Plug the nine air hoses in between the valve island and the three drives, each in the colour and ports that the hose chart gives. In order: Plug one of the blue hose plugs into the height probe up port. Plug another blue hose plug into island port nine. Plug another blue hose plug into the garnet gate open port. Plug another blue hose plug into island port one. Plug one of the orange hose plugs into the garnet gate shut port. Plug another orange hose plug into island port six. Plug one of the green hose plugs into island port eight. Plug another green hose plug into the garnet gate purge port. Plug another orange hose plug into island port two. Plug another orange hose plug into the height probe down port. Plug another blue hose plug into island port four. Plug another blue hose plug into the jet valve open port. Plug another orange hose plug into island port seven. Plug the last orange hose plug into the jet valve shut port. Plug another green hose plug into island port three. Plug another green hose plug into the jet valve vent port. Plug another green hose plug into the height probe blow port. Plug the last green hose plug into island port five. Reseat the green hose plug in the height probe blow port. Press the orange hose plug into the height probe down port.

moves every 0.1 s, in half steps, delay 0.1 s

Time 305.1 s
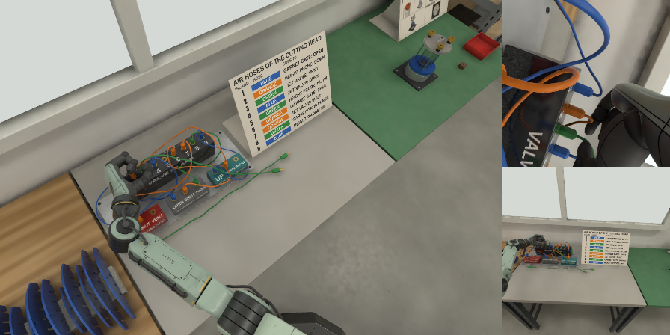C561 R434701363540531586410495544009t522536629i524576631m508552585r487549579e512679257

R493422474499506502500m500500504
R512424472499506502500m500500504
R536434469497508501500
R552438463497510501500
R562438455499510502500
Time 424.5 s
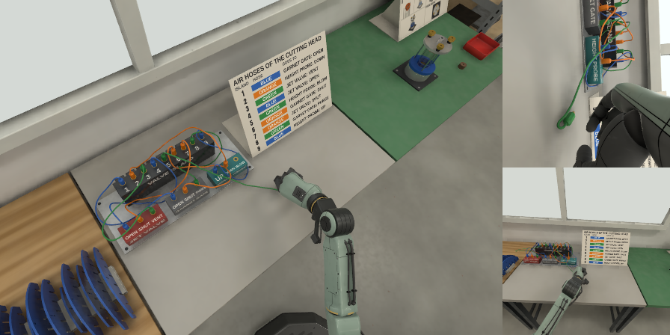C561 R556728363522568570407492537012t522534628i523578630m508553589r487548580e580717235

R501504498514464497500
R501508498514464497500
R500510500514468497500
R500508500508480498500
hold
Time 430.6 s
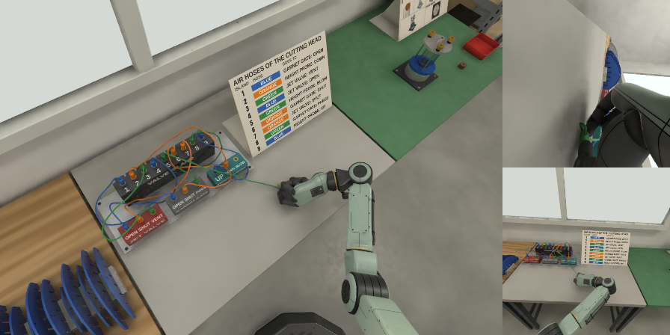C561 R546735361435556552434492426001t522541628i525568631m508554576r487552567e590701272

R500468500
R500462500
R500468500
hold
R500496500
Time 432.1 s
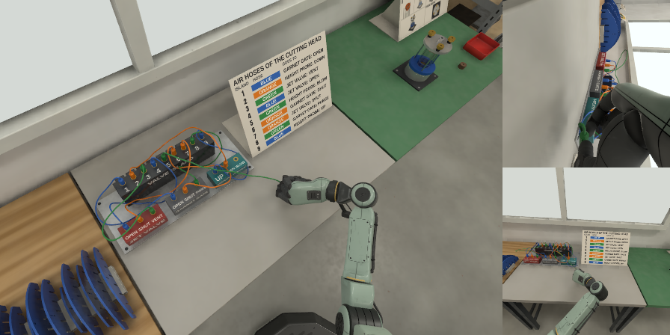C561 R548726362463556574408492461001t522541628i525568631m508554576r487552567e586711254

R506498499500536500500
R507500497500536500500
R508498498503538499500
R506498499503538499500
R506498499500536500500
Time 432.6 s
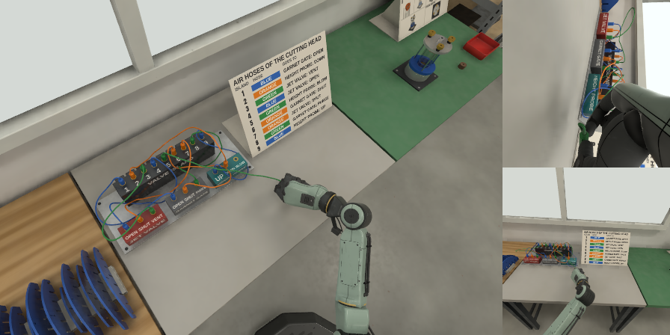C561 R551725362492556582400492495001t522541628i525568631m508554576r487552567e583716240

R508498498500536500500
R508500498501536498500
R508500498501536498500
R508500498500538500500
R510500499500538500500
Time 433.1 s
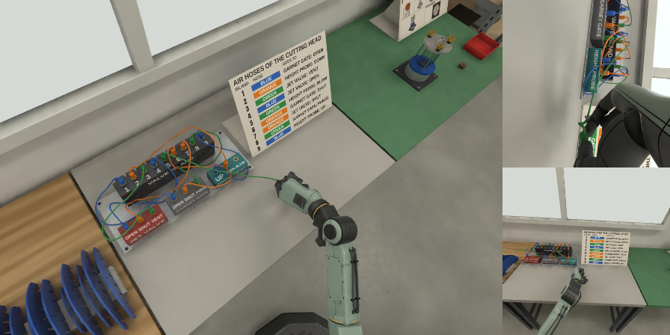C561 R555725362524557579406492534001t522541628i525568631m508554576r487552567e580718229

R510498499501536498500
R510498499501536498500
R508500498501536498500
R510500499501538498500
R509500501500538500500
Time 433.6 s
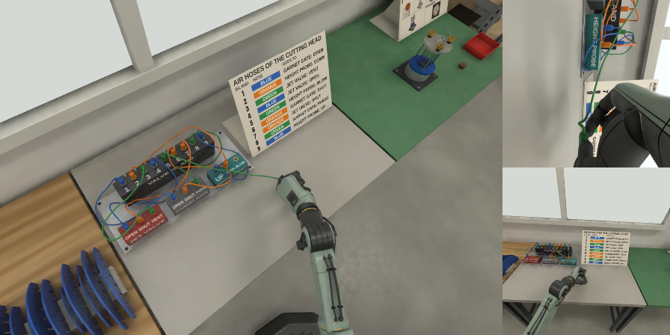C561 R559725361547556568421493561001t522541628i525568631m508554576r487552567e578718228

R509500501500536500500
R509500501500536500500
R510500499500538500500
R509500501501538498500
R509502501499538497500
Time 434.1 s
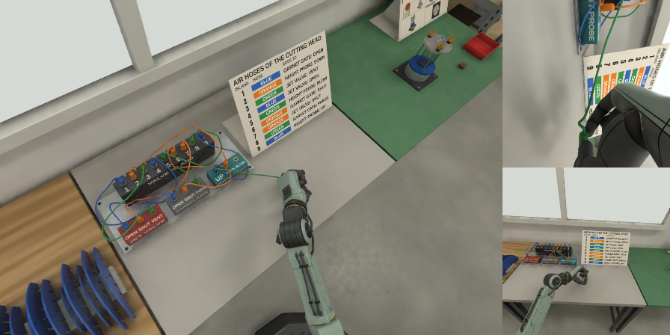C561 R563725361569556545451492587001t522541628i525568631m508554576r487552567e573717235

R509500501498536499500
R509500501500536500500
R507502500500538500500
R506502499498538499500
R504502501498536499500
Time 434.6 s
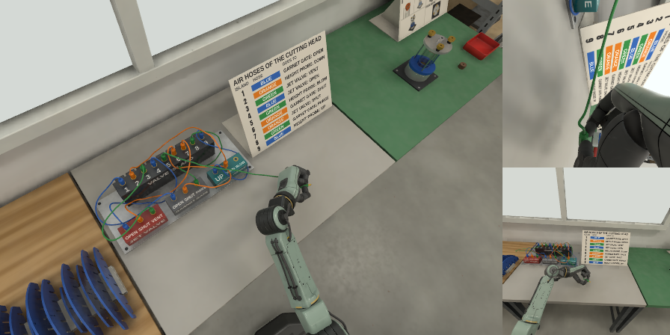C561 R565725360580556521481492598001t522541628i525568631m508554576r487552567e567714243

R505502503498536499500
R503500502500536500500
R504500501500536500500
R504502501499538502500
R502500501499534502500
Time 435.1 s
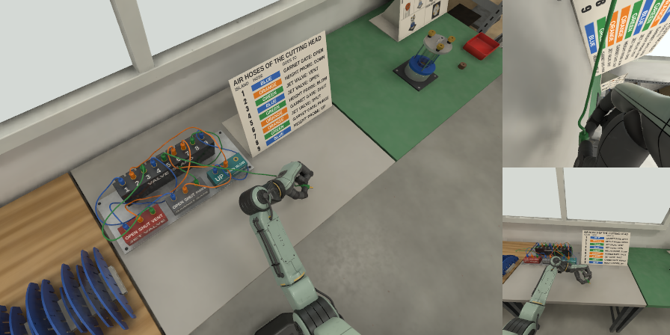C561 R567725359582556491516492598001t522541628i525568631m508554576r487552567e559707257

R500500500498520499500
R500500500
hold
hold
R496518502
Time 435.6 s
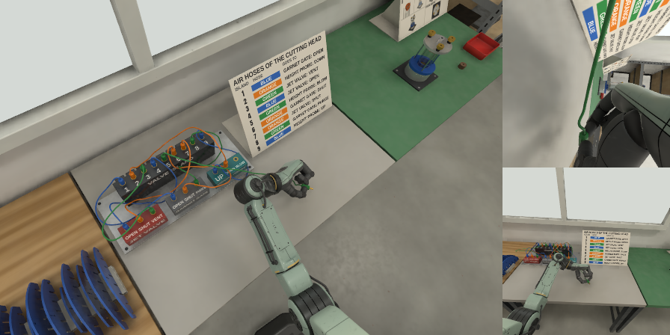C561 R567725358581556481528492596001t522541628i525568631m508554576r487552567e555702264

R492536504
R491536503
R492530502
R494522501
R497514501
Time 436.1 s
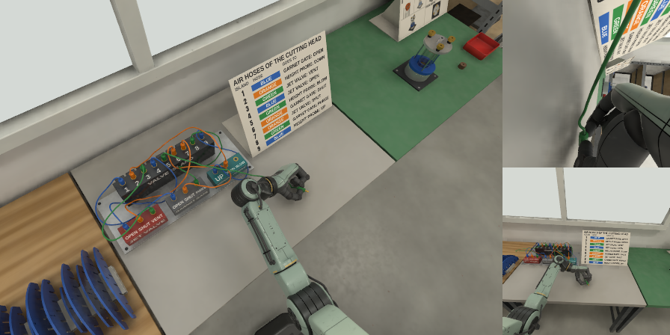C561 R565733359581555481528493596001t522541628i525568631m508554576r487552567e554702264

hold
hold
hold
R498502499i501491495
Rt500504498i500496498
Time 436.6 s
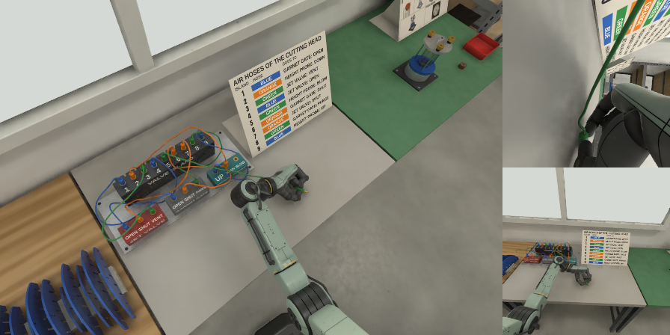C561 R565735359581556481528492596001t522541628i525568631m508554576r487552567e554702264

R500506500t500499500i501500500
R500508500i500501500
R501508498
R501508498t501499500i500501500
R502506501t501498500i500502500
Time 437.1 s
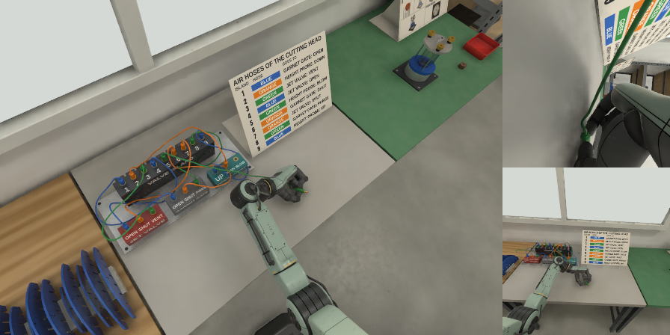C561 R564736359581556481528492596003t521539628i524569631m508554576r487552567e554702264

Rt501496500i500504500
hold
Ri500504501
R500504500t501498501
Rt501501501i500498500m499498514r500496513
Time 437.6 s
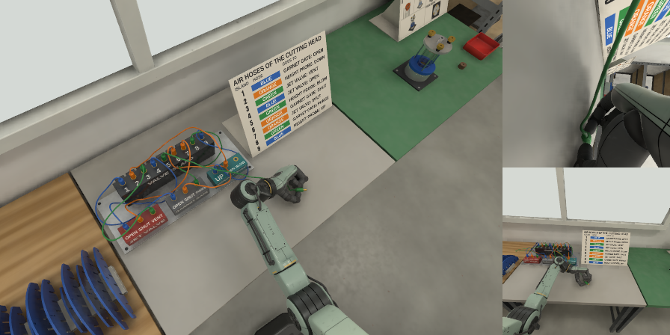C561 R565736359581556481528492596007t521536628i525572631m508554576r487552567e554702264

R500506500500500500500t501504501i500495500
hold
Rt501500500i500499499m500501503r500500503
Rt501501499i500497498m500501500r500500499
R503508499t502504498i501495497m500500496r500500496
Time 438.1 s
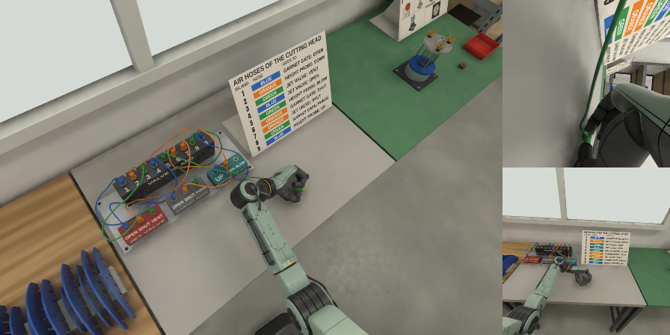C561 R564736359581556481528492596004t521538628i524571631m508552589r487548580e554702264

Rt502506498i501493497
Rm500500496r500500496
Rt501505498i501493497m500500496r500500497
Ri501493497r500500497
Rt501504499m500500496r500500497
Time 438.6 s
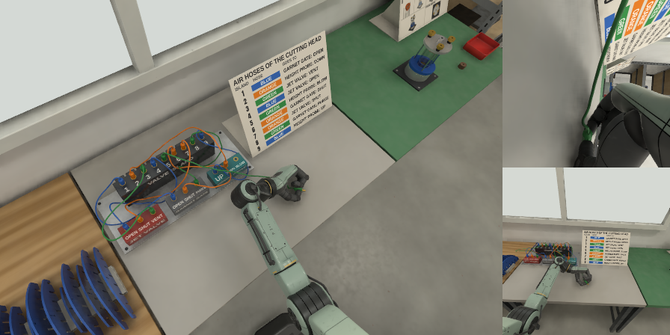C561 R565736359581556481528492596000t522542627i524569630m508552583r487548574e554702264

Rm500500496r500501497
R499504497i501492497r500501497
R499500497m501500496r500501497
R501492498
R501482498t500505498m500501498r500501498
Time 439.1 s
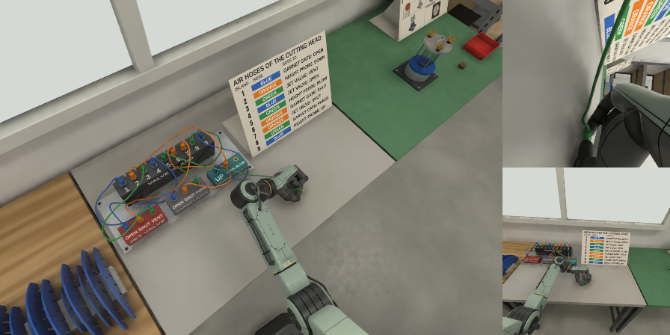C561 R565736359581556481528492596001t522541627i524569631m508552578r487549570e554702264

R500472500t500503499i501495497m500502498
R498464499t500501500i501496498m500501499r500502499
R497468501m500500501r500501500
R499484502t500502500r500500501
R500496500m500500502
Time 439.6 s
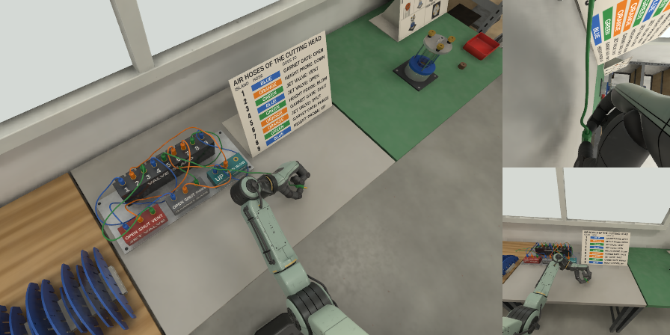C561 R564728359581556481528492596002t522540628i525569631m508553576r487551568e554702264

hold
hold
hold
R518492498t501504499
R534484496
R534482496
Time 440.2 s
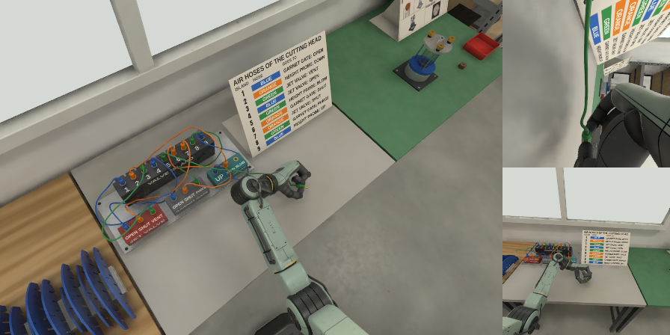C561 R566727359581556481528492596002t522539628i525569631m508554578r487551569e555702264

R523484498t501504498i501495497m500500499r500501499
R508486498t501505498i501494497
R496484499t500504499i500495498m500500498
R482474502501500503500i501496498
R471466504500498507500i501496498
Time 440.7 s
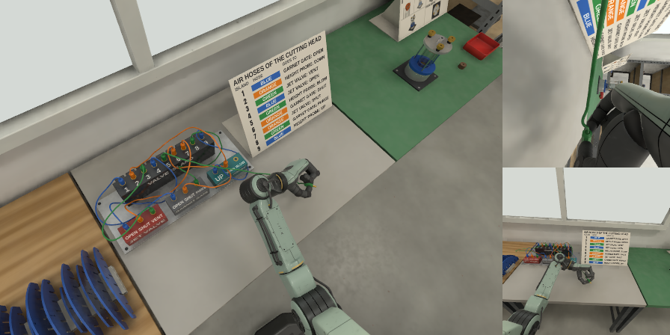C561 R570723358581556481528492596002t522540628i524569631m508554577r487552568e557703263

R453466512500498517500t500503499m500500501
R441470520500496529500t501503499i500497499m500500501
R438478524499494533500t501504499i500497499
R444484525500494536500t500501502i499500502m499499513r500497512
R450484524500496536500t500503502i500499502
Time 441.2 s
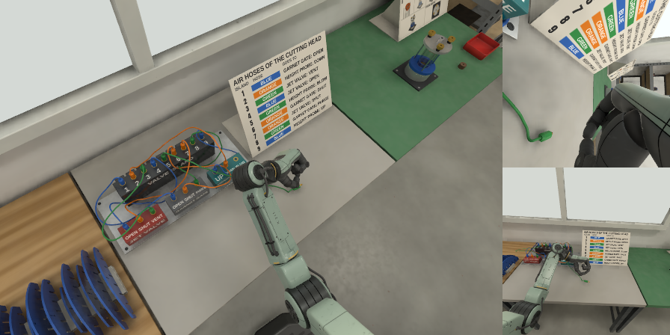C561 R557716362569571484526498597000t522544627i525563629m508554577r487552568e552698269

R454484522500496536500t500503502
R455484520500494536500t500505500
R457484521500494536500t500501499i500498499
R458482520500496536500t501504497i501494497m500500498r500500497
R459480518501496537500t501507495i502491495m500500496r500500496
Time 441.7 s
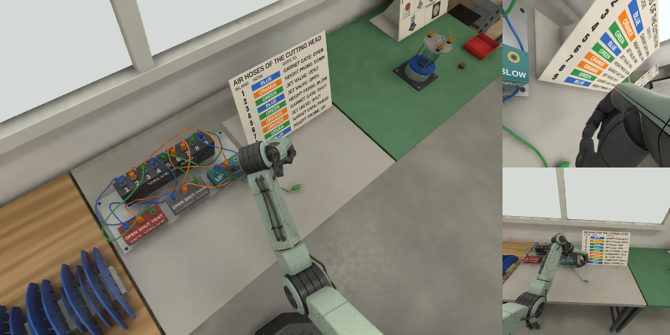C561 R542712368542589486520506598000t522548629i525564631m508552589r487549580e551692276

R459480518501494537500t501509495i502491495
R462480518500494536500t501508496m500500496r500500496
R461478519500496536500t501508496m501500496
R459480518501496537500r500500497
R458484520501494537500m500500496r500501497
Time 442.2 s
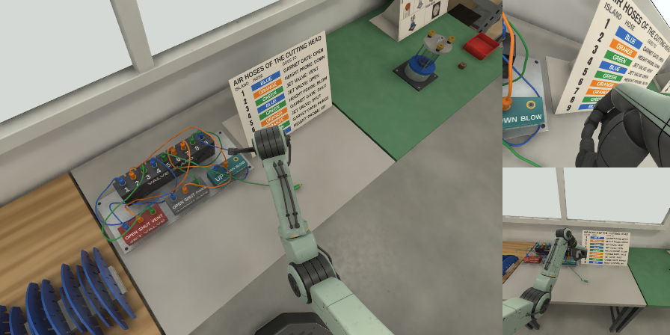C561 R529707374511599487512512599000t522548628i527562630m508553584r487549574e553688282

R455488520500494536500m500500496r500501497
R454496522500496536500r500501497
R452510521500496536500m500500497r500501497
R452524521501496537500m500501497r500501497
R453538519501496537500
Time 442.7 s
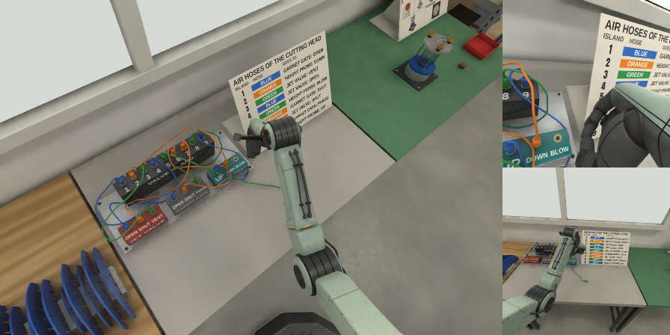C561 R514705379478597487503514599000t522548628i527562630m508553578r487550570e557686285

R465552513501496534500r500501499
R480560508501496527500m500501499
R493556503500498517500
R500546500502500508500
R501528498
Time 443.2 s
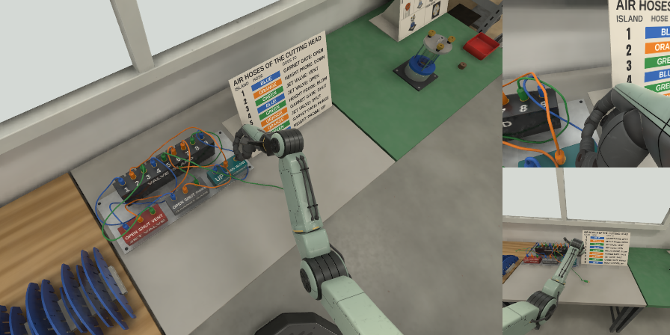C561 R504717382454588485495514599000t522548628i527562630m508554575r487551568e561690282

hold
hold
hold
R500498500t501505498i500495497m500499501
R502490501t500494501i499508500m500499506r500498505
R504476501t499479503i497522502m500499510r500499506
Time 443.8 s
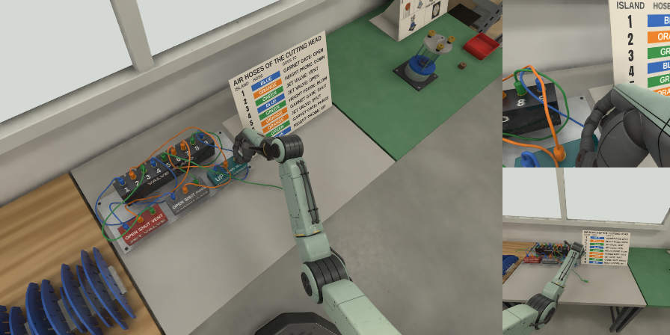C561 R505720382453587486495513599000t522548628i526562630m508554575r487551568e562692281

R509460501t499477503i497525502m500501509r500497509
R511438502503498492500t499482503i496521502m500500507r500498508
R511422502507494483500t500490501m500499505r500499506
R512418501510492475500t500495499
R517426497512490472500t500497499
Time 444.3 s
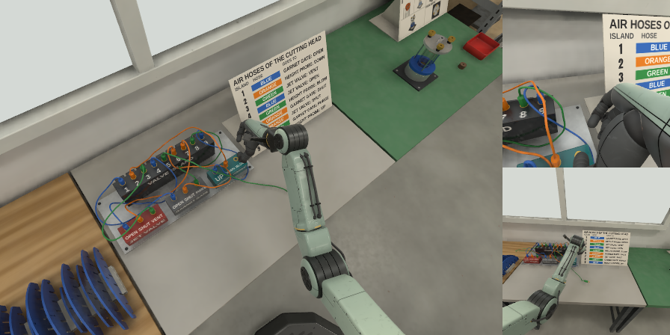C561 R507707383458590488494511599028t521524632i522589632m508553588r487548579e561688284

R531448487513488470500i500501500
R546472478512490467500
R553490475512490467500
R552502477512488467500
R546512478512488467500
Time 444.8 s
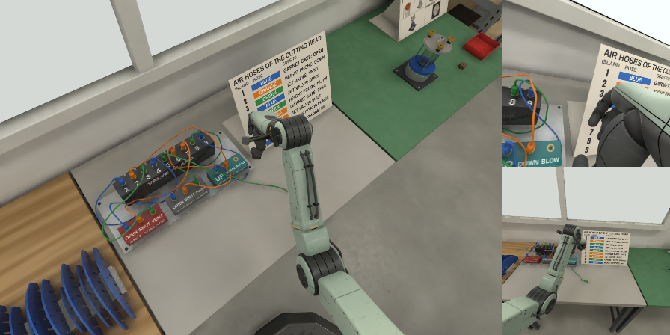C561 R518695379486599497487501599031t522521631i521591632m508552589r487548580e558688284

R543516479512490467500
R543520479512490467500
R542524480512490467500
R541524482512490467500
R538524482514490468500
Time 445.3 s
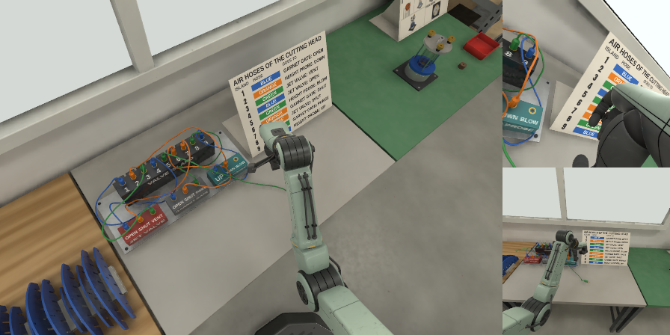C561 R532700374516598510476494597031t522521631i521591633m508552589r487548580e559696276

R538526480514490468500
R539530478512490467500
R541530479514490468500
R541532479514490468500
R541536479514492468500
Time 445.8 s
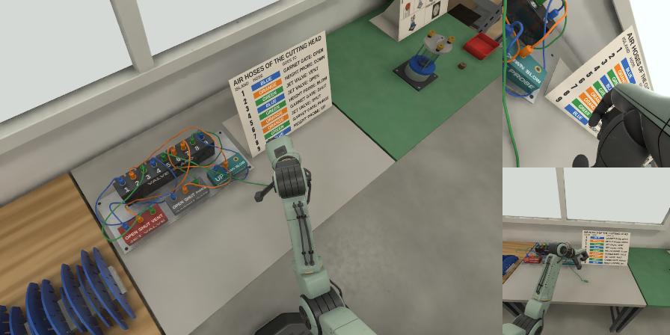C561 R545707369542587526464490593031t522521631i521591633m508552589r487548580e563705262

R539542481514492468500
R538548480512490467500
R537554481514490468500
R530560484513490473500
R521562487511492476500
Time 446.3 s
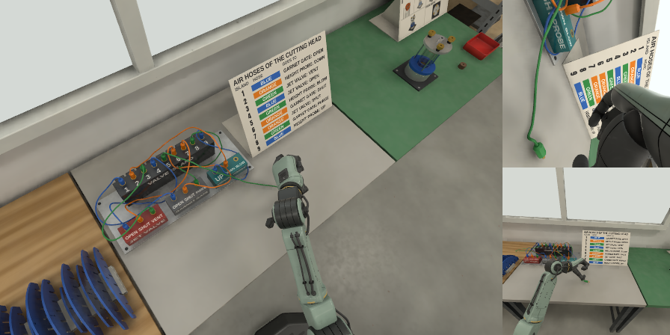C561 R558720364564564542452491587031t522521631i521591633m508552589r487548580e571715241

R510554492506496484500
R504544498502498494500
R502526501
hold
R501500498
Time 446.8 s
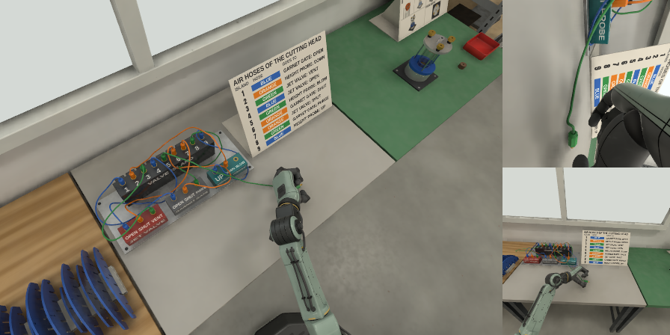C561 R560730363568556547448492585031t522521631i521591633m508552589r487548580e573716236

hold
R500500500499500502500t500502498i500498498
R502502501492500512500t501505498i501495498
R502506501488498521500t500509498i501492498
R500516500492498516500t500510499i501490499
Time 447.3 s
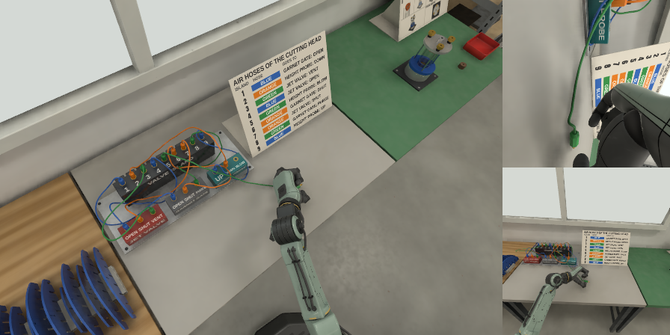C561 R560731363566560545448492585028t522523629i522589631m508552589r487548580e573716236

R498522499t500508500i501490500
R497524498t501506500i501495500
R496520499t501501500i500500501
Rt500497499i500498499m500500499r500500499
R500506500t502501499i501494498m500500497r500500496
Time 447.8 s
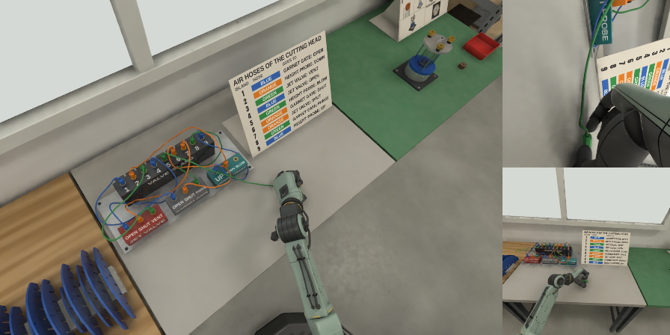C561 R560736363561566543448492585012t521534628i523578631m508552589r487548580e573716236

Rt502505498i502490496m500500496
Rt502506499i501491497m500500496r500500496
Ri501495499m500500496r500500497
Rt502503500i500497500m500500496r500500497
R503504499m500500496r500500497
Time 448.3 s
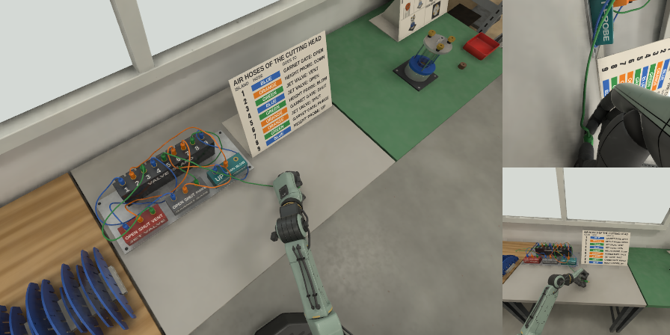C561 R560736363561566543448492585004t521538626i525569628m508552583r487549574e573716236

Rt502505500i501496500m500500496r500501497
Ri501495499m500500496r500501497
Rt501505499i501494498m500500496r500501497
Rt501506499i501493498m500501497r500501497
hold
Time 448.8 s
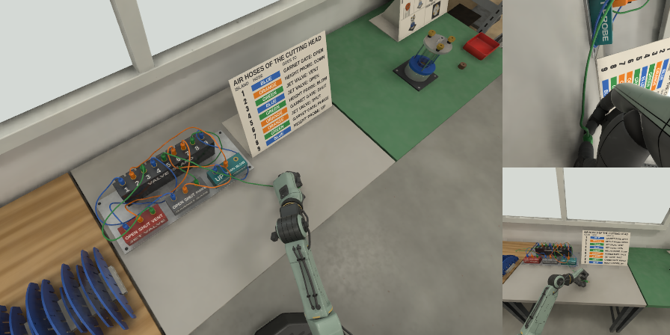C561 R560736363561566544448492585002t522539627i525569629m508552578r487550570e573716236

hold
R504508501m500501500r500502499
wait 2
R504502501
R504496501
R503488502
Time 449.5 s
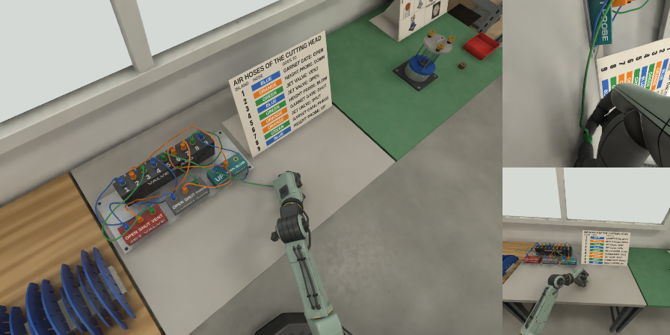C561 R560736363561566543448492585003t522539628i525568630m508554576r487552567e574716236

R502476501t501504499i500496498m500500499
R500466500t501502499i500497498m500499500
R500464500m500500501r500499501
R500476500m500500502r500499502
Ri500498499m500500502
